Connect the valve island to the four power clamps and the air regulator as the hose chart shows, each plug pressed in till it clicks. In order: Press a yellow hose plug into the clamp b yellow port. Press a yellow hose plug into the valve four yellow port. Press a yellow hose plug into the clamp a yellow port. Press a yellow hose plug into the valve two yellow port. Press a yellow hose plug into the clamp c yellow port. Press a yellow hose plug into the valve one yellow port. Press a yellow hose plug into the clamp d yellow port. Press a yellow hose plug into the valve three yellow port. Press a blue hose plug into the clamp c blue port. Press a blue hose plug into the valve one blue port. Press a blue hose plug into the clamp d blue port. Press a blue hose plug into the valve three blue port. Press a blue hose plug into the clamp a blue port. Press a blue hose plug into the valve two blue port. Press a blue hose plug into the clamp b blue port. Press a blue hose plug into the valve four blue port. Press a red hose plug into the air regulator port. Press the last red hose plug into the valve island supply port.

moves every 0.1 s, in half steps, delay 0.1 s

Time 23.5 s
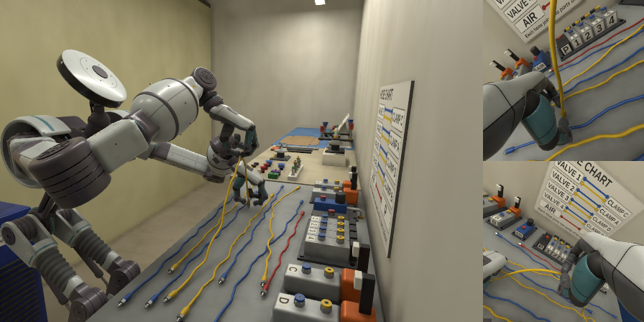C512 R496544475505600498595495469000t524547634i528566636m509556578e412535394 L506598518498600501402498520013t524465633i526418635m508446592e463593625

hold
R500500500 L498500499
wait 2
L498500499t500497500i500503501
Lt499495500i500504501
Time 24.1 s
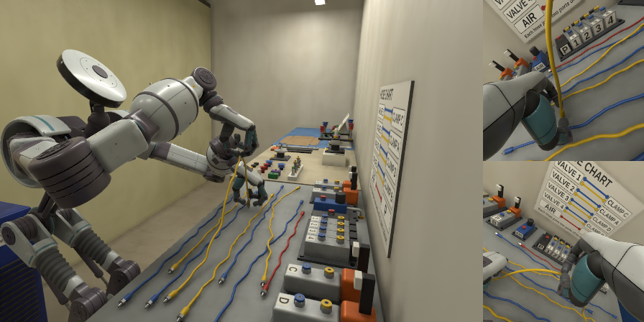C512 R496543475505600498595495469000t524547634i528566636m509556578e412535394 L506598518498600501402498520013t524465633i526419635m508446592e463593625

L497500501t500495500i501505501
Li501505500m500500501
L500500500i501506500
Li500506500
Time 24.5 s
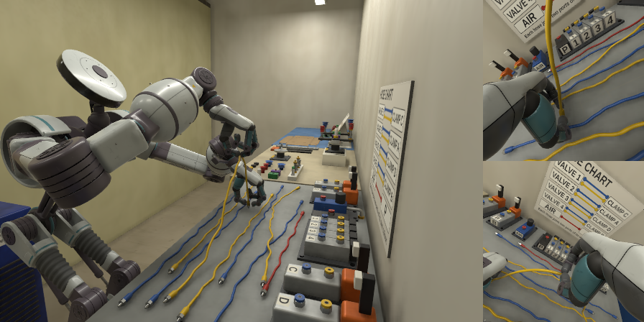C512 R496543475505600498595495469000t524548634i528566636m509556578e412535394 L506598518498600501402498520005t524460634i527424636m508446593e463593625

Lt500498500i500506500
Lt500496500i501506500
Lt500499500i501503500
Lt500497498i501504497m500500498
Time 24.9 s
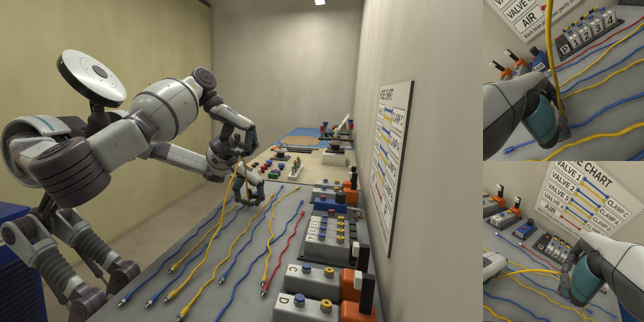C512 R496543475505600498595495469000t524548634i528566636m509556578e412535394 L506598518498600501402498520001t524459634i527430637m508446593e463593625

Lt501493496i501507495m501501496
Lt502489494i502510493
Lm500500496
Lt501489496i502511495m500500496
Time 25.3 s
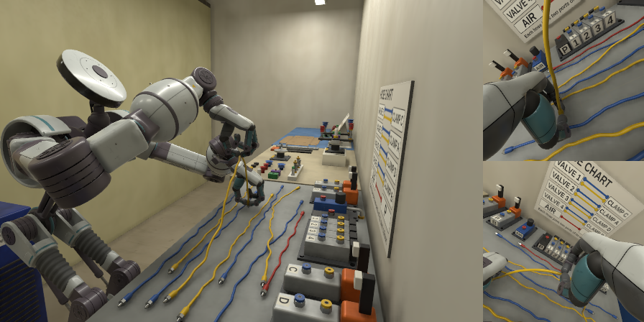C512 R496543475505600498595495469000t524548634i528566636m509556578e412535394 L506598518498600501402498520000t524458632i528431635m509447589e463593625

Lm500500496
Lm500500496
Lt502493497i501508495m500500496
Lt502496498i500505497m500500496
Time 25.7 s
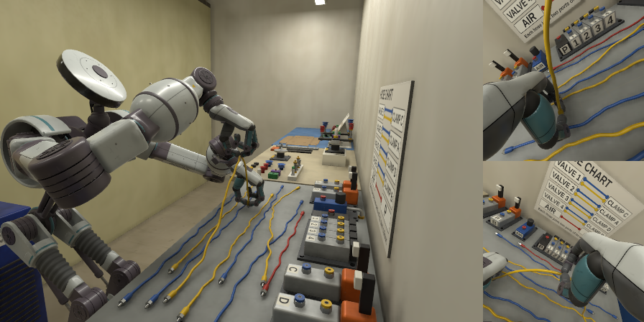C512 R496543475505600498595495469000t524548634i528566636m509556578e412535394 L506598518498600501402498520000t523458633i528431636m509446584e463593625

Lm500500496
Lm500499497
R502498501 L500498500m500499498
R511496506 L506484502498498499500
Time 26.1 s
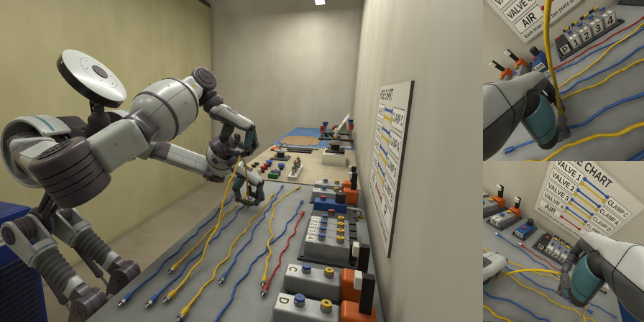C512 R496543475505600498595495469000t524548634i528566636m509556578e412535394 L506598518498600501402498520000t524459633i527431636m509446580e463593625

R519494513500502500500 L513468504m500499499
R530492518 L523452508496496501500
R537490523 L530440510494492500500
R545488528501502498500 L542428514492490499500
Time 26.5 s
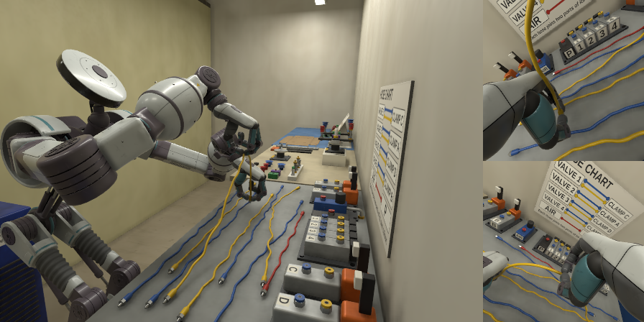C512 R501542478504600498595495468000t524548634i528566636m509556578e417533399 L509590519498600499402498518000t524459633i527431636m509445579e465589624

R552484532 L557428519490488499500e517448512
R561482537499504497500 L576446526486486497500e511442531
R567480539 L592468533482482496500t502494498e501466530
R568480542499502497500 L602486536482482498500t502493498i501506496
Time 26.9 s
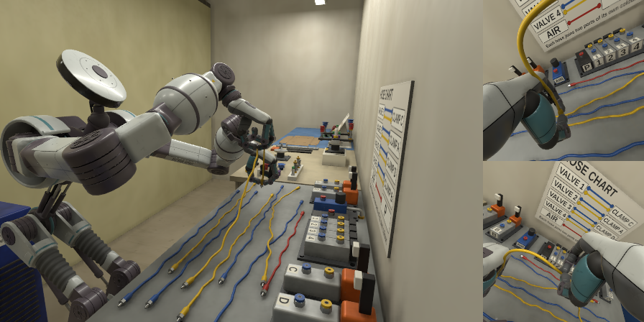C512 R513538485505600498594495466000t524547634i528566636m509556578e425529410 L523577523499599490400500508000t524459633i527431636m509445579e468580628

R568480542499504497500e538476561 L604494535482482498500t502492497i502508495
R569480540e536474563 L602498534482480496500t502491497i502509495
R569478540499502496500e533472564 L602496536480480496500t502490496
R566482541499504496500 L602496534480482496500t502489496i502511494
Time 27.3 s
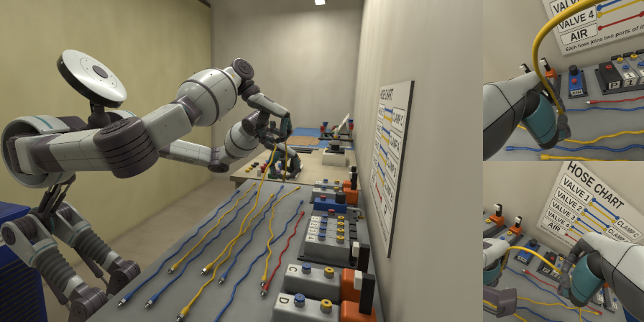C512 R530533495505600498593494464000t524547634i528566636m509556578e434524425 L548575531503597475400501493000t524458633i528431636m509445579e467580628

R564480541 L602496534482480496500e502516482
R560484535499502496500 L599500533482480496500
R554484529499502496500 L594500529485482495500
R542486525 L580496527487484496500
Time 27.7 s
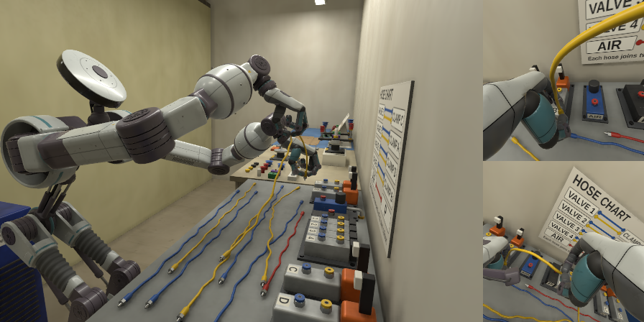C512 R542530502506600498592493462000t524547634i528566636m509556578e439520439 L567574538507593464402500481000t524458633i528431636m509445579e469582624

R533488522499502497500 L563498521489488496500
R527490515 L547498516491490495500
R520494511 L534500511495492496500
R509498503 L517504506
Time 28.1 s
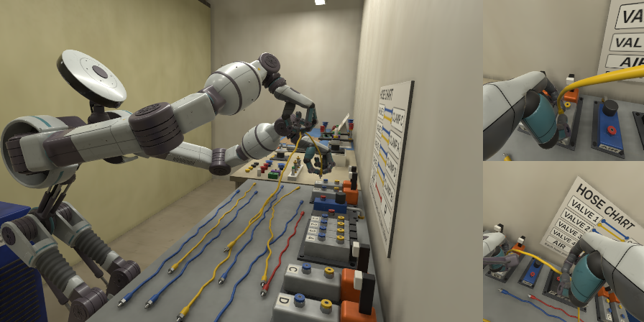C512 R549528506507600497592493461000t524547634i528566636m509556578e442518447 L580573542511590458404500473000t524458633i528431636m509445579e470581621

R502500501 L504502499t502493497i500508495
Lt502496499i500505497m500499499
R500498500501500498500
hold
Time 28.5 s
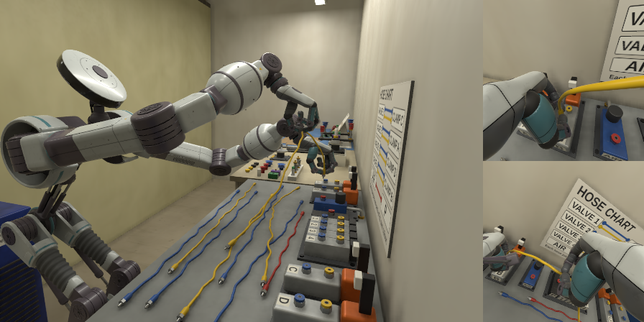C512 R550527506507600497592492461000t524547634i528566636m509556578e442518447 L582573542513590458404500472001t525458633i527431636m509444578e470581621

Lt501495498
hold
hold
hold
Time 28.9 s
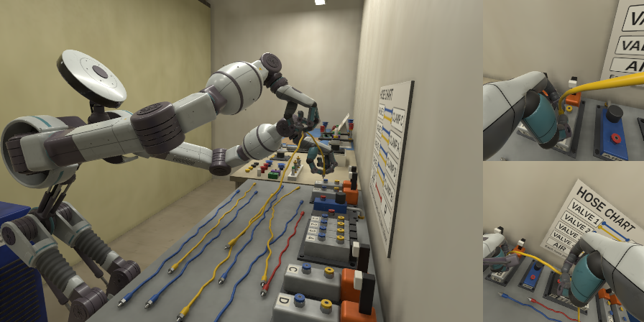C512 R550527506508600497592492461000t524547634i528566636m509556578e442518447 L582573542513590458404500472001t525459633i527431636m509444578e470581621

hold
hold
R500502500 L503500499
R510508495 L516504497
